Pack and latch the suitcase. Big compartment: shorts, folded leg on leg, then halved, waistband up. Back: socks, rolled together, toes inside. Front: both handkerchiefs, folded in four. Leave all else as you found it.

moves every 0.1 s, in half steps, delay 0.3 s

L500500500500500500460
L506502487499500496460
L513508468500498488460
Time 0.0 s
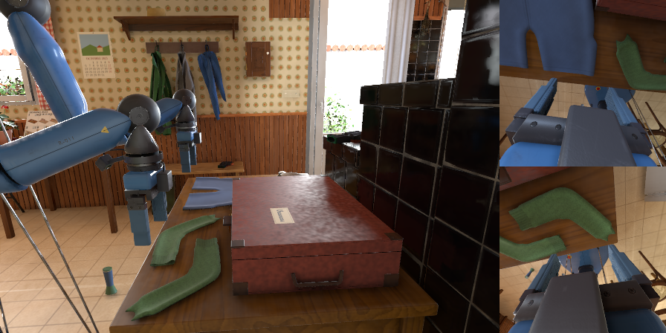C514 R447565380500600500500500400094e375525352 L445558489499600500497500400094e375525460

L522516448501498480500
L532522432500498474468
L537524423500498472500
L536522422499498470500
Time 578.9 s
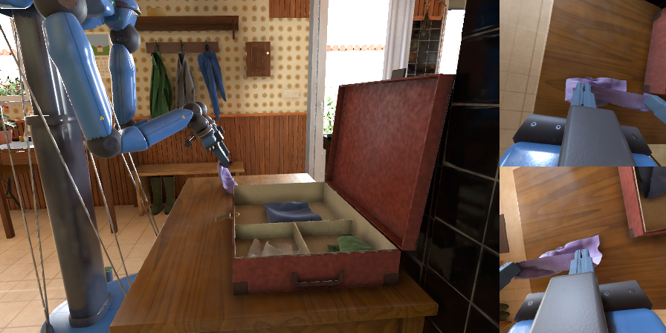C514 R474563519549586515506514401002e390529456 L472562561550586491505487401002e365529552

R464536500499498506500 L464534500
R462536500501500506500 L464534500501502506500
R462532502501500506500 L462534500501502508500
R462532500499498506500 L462532500499500506500
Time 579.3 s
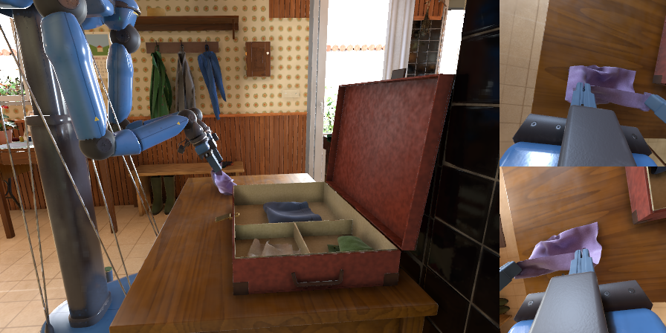C514 R466571519544588515506514401002e387529453 L464570561545589490505487401002e359528551

R462532500499498506500 L460532500499500506500
R462530500501500506500 L462530500501500506500
R470522501501500506500 L467522499501500506500
R478514501 L478514499
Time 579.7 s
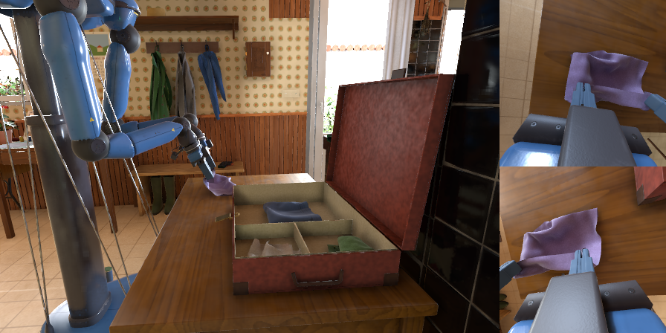C514 R458579519540590515506514401002e384530449 L455578561541591489504487401002e353527549

R488508500 L488508500
hold
hold
hold
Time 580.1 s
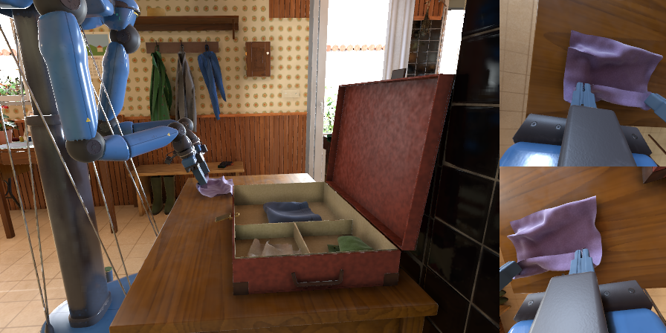C514 R451584520537592515506514401002e382530447 L448583560538592490505487401002e348525547

hold
R492500499499500504500 L494500499499502504500
R484500498500498510500 L484500500500502510500
R478500499500498514500 L478500499500502512500
R471500498500498516500 L471500498498502514500
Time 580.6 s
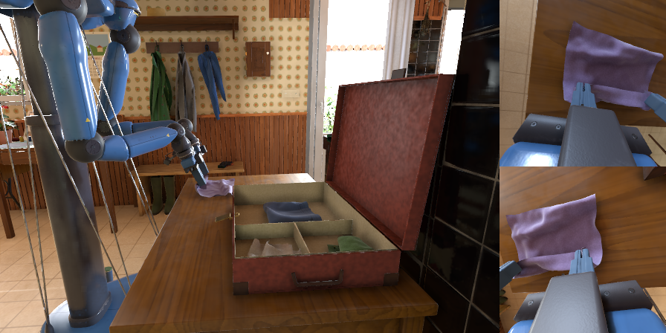C514 R451584519537592515506514401002e381530447 L448583560538592490505487401002e348525547

R468500501500498516500 L467500499498502516500
R465500499498498516500 L467500499501502518500
R465500499498498516500 L467500497501502518500
R465498499498498516500 L467500499498502516500
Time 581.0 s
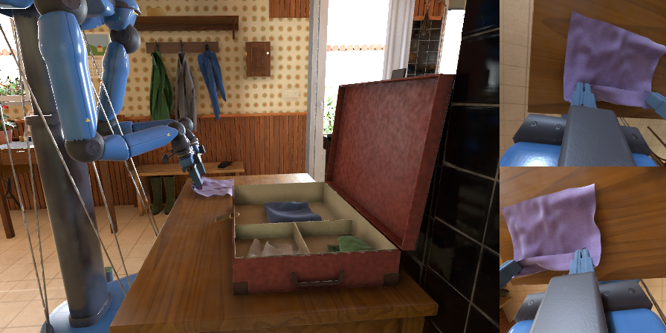C514 R446584519528595516506514401002e381530447 L443583560529595488504486401002e348525547

R473498498500498514500 L473500498498502512500
R482500499500498510500 L482500499500502510500
L490500500
hold
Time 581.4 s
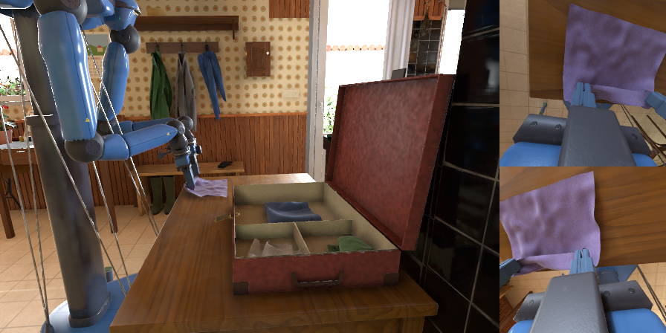C514 R438584519516598515506514401002e381530447 L436583560516598487505486401002e349525547

hold
R500498500
L502498500
R506492501502500498500 L506492501500500498500
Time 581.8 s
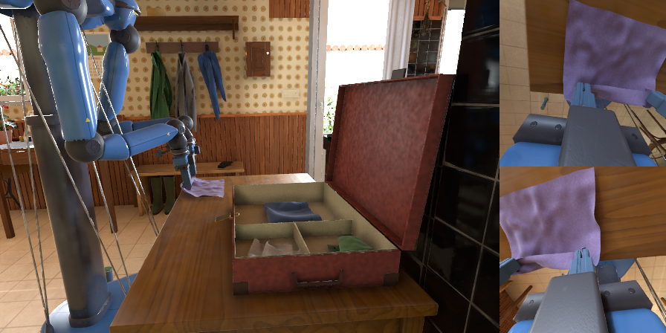C514 R436585519511598515506514401002e381530447 L434583560512598487504486401002e349525547

R514486502501500496500 L512484502499500496500
R520480501499502494500 L521478503501500494500
R525476502499502492500 L525476504501498492500
R531478503500502490500 L529478506500498490500
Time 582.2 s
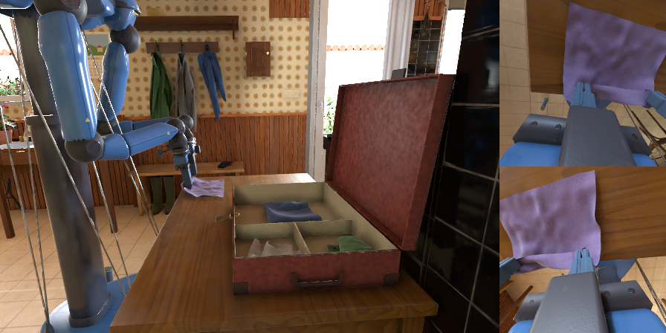C514 R437583519512598515506515401002e381530447 L434582560513598487504486401002e349525547

R535480503500502488500 L535482505500498488500
R537482502500502486500 L537482504500498486500
R537486502502502486500 L537484502500498486500
R537496502502502486500 L537494502502498486500
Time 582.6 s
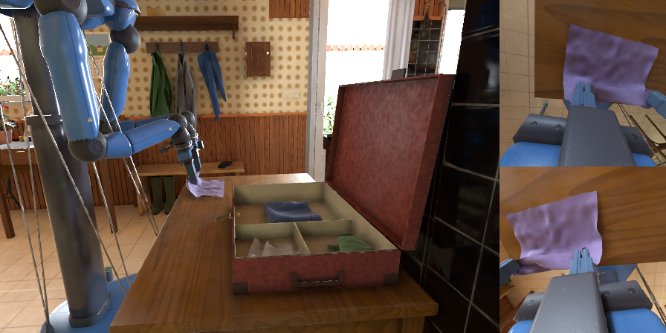C514 R443579519519597515506514401002e383530448 L440577561520597488504486401002e351526548

R537504502500502486500 L537504502502498486500
R539508502500502486500 L537510502500498486500
R539512502500502486500 L537512502500498486500
R533516503502502486500 L533516503500498486500
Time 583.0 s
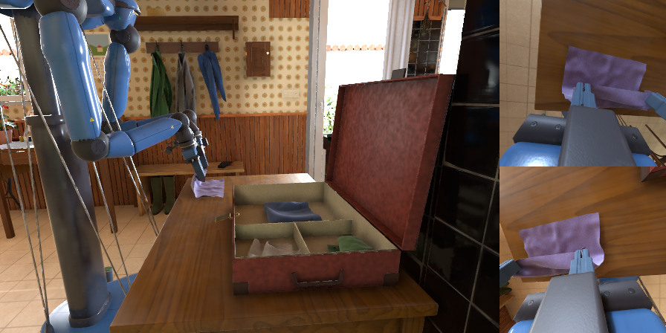C514 R451577520529594515506514401002e384530450 L449575562530595489504487401002e353527548

R531520501502502486500 L529520502500498488500
R528522500500502488500 L527522502502498488500
R527524502500502490500 L527524502502498488500
R522526501500502490500 L524528500500500490500
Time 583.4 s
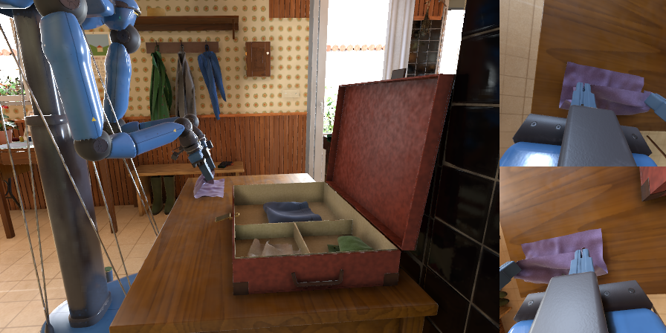C514 R459580521539591515506514401002e385530451 L456579562540591489505486401002e355527549

R518528501500500490500 L520528501500500490500
R514522502501500492500 L514522502
R508516501 L508514501499498496500
L504506499
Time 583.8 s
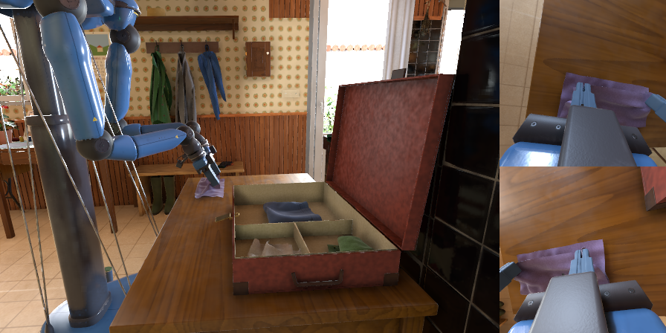C514 R465586521547587515506514401002e386529452 L462585563547588490504487401002e356527549

L500502500500500498500
hold
R500500500
L500500500
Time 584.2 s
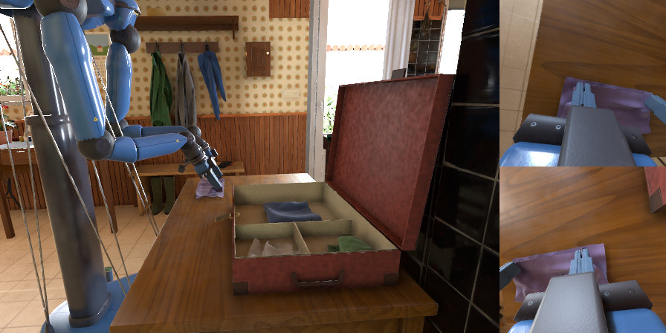C514 R466589521549586515506514401002e386529452 L464587563550586491505487401002e357528550

R504504497 L502504500
R506506497500502498500 L506508497
R508510499 L510510496
R508514499 L510512498
R510514496502500498500 L510514498500502498500
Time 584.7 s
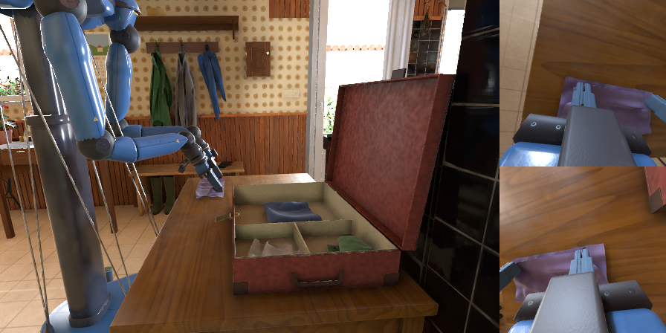C514 R467589521549586515506514401002e386529452 L464588563550586491505486401002e357528550

R510512496 L510512498
R508510497500502498500 L508510499502500498500
R506506499 L506506499
L504502499
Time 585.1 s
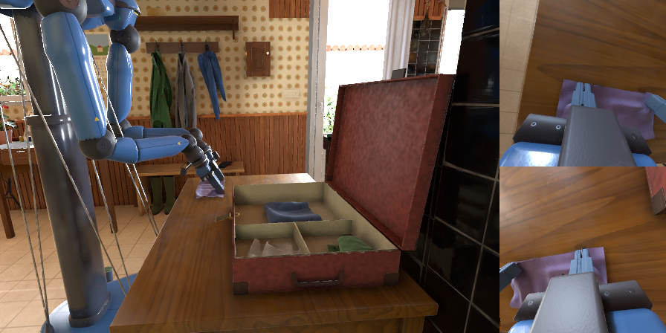C514 R469592521550585515506514401002e387529453 L466591562551586490504486401002e359528550

hold
hold
R499500494500500500528 L499500504500500500529
R500500488 L498500510
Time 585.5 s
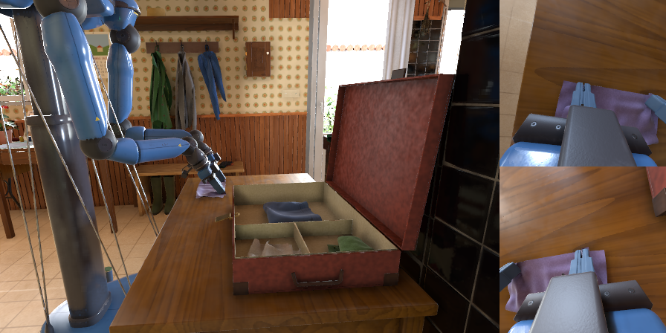C514 R470593520551585515505514401002e387529454 L467592562551585491504487401002e360528551

R500500486 L498500512
R500500488 L500498512
R501500492 L501498508
L501500504
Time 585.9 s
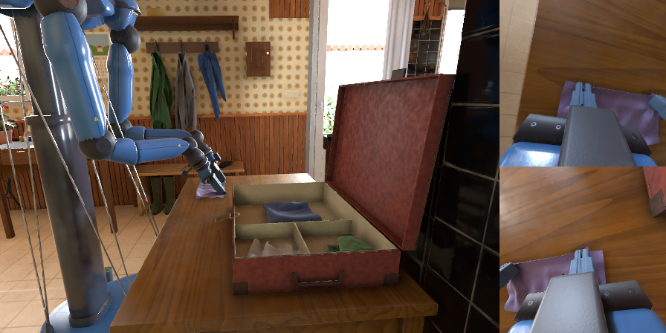C514 R470593519551585515505514401002e387529453 L467592563551585491504487401004e360528551

hold
hold
R502482498498498502507 L501482504500500502500
R503462495497498505500 L501462506501500504500
R500452502497498509500 L500448514503502506500
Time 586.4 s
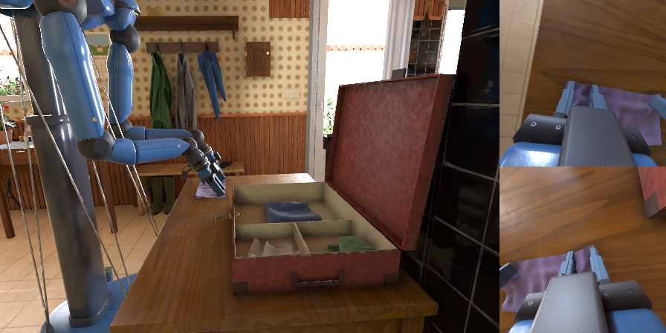C514 R470593517551585515505514401030e386529452 L467592565551585491504487401031e361528550

R496454511496498513500 L497446521503504508500
R488470526493498519500 L495452531501510508500
R480486540491498524500 L492462542501514508500
R475494546492498526500 L489466544502516510500
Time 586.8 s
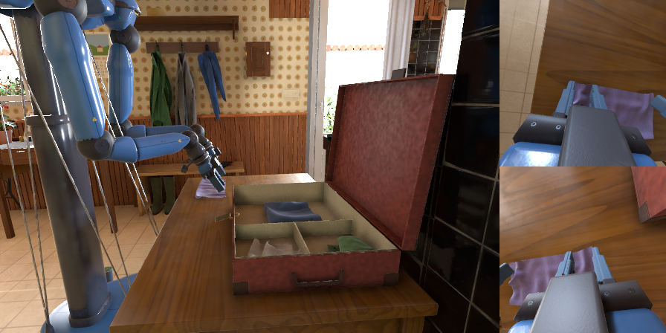C514 R470587517548587514506512401037e387529452 L467585566549587491503488401031e361528550

R473492547494498525500 L487466545502516510500
R472492545494498525500 L489466546501516508500
R472492545492498526500 L489466546503516508500
R472490545492498526500 L489464544504516510500
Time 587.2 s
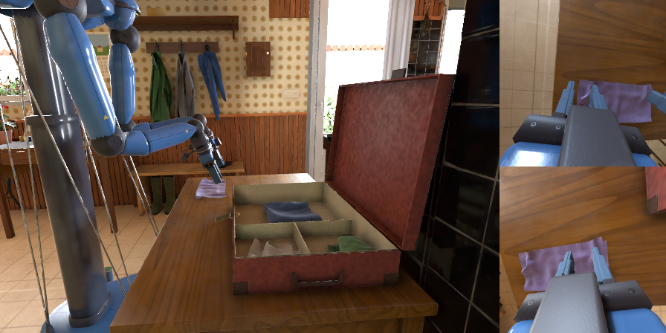C514 R466582525533594509506508400037e393528460 L465576575543590488495489401031e366529550

R474490542494498525500 L489466544502514510500
R479492536495498521500 L491474536501512508500
R488494524496500515500 L493484523501508504500
R494496511 L496492511
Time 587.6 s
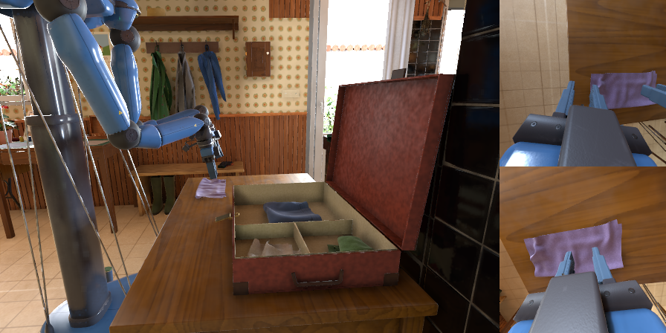C514 R460580534515599504506503400037e401524471 L462568585535592485483490402031e374530553

hold
hold
hold
hold
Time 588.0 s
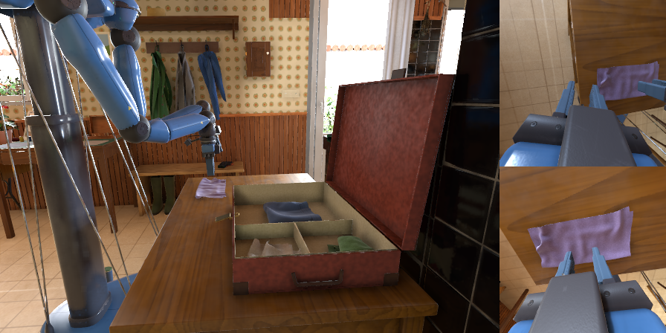C514 R457579540503600501507500400037e405521477 L461564590531593483478490403031e379530556

L500500500500500502500
R500506500500500500504
R500518500
R500530500498502502500
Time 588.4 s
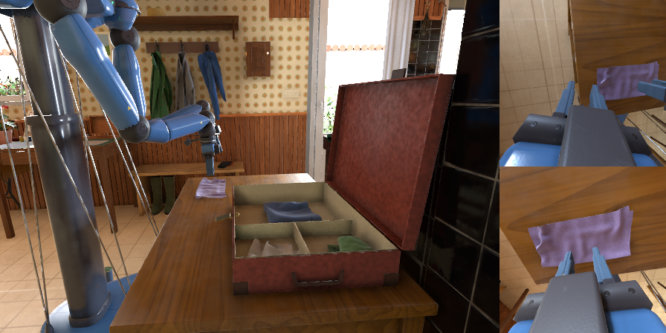C514 R456579540504600501507501400037e405521477 L461564590531593483478490403031e379530556

R498538500499502504500
R500544502501502504497
R500546502
R501540504500502502500
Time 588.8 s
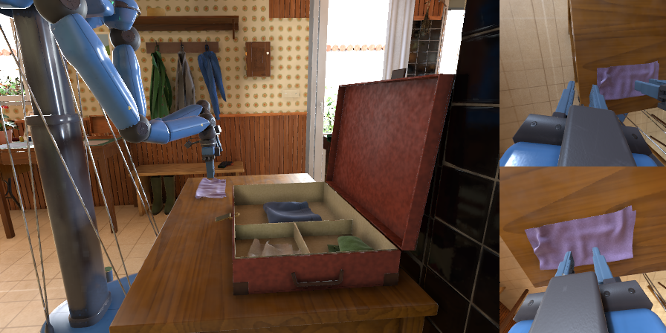C514 R456583540503600500506500400041e406521478 L461564590530594483478490403031e379530556

R500530502
R500516500
R500506500
hold
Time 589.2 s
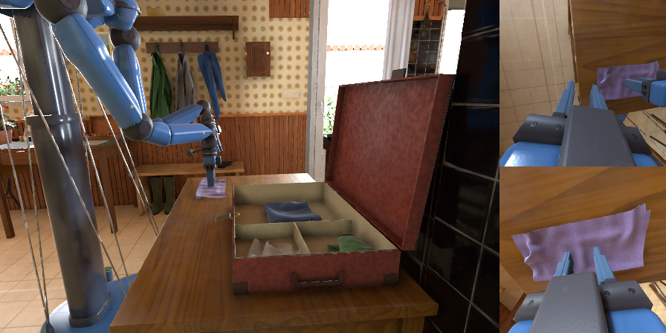C514 R456593541500600500505500400038e407519480 L461564590530594483478490403031e379530556

hold
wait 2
R498502500
R498506500
R500510500
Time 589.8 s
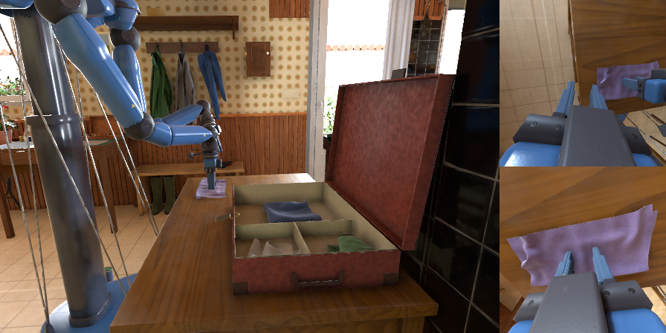C514 R457595541500600500505500400038e408519480 L461564590530594483478490403031e379530556

R500510500
R500512498
hold
R500510498
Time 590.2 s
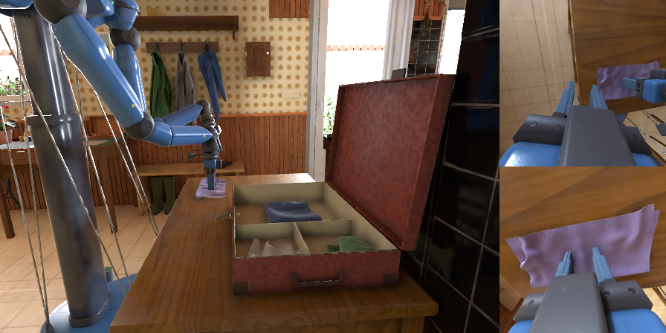C514 R456596541500600500505500400038e408519480 L460564590530594483478490403031e379530556

hold
hold
hold
hold
R500508500
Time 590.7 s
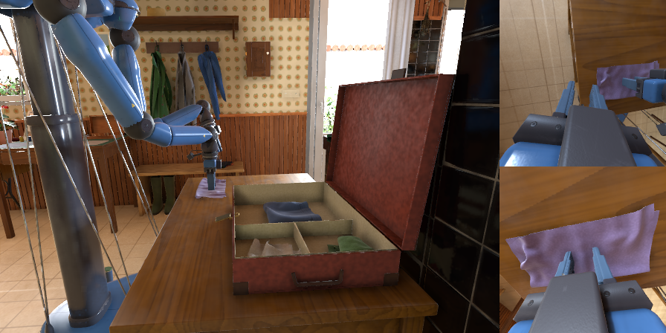C514 R456596541500600500505500400038e408519480 L460564590530594483478490403031e379530556

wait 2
R500510498500500500490
R500510498500500500490
R500508498500500500490
R500508498500500500490
R500510498500500502490
R500510498500500502490
